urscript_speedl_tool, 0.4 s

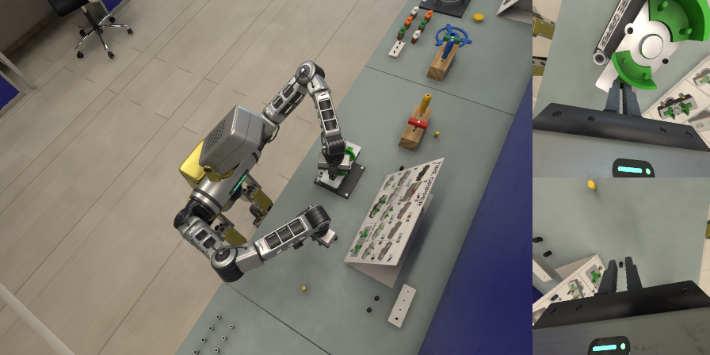R 27 1139 352, 0 100 0, -78 0 63, 16. L 105 1185 627, 0 100 0, 98 0 -19, 7. Base. Camera 1316, -12 88 47, 99 13 0

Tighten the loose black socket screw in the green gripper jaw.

speedl(in_tool([0.000, 0.000, 0.000, 0.00, 0.00, 0.00]), a=5) # right
rq_move(219) # right
speedl(in_tool([-0.001, -0.001, 0.006, 0.00, 0.00, 0.50]), a=5) # left
rq_move(255) # left
set_base([0.000, 0.000, 0.000])
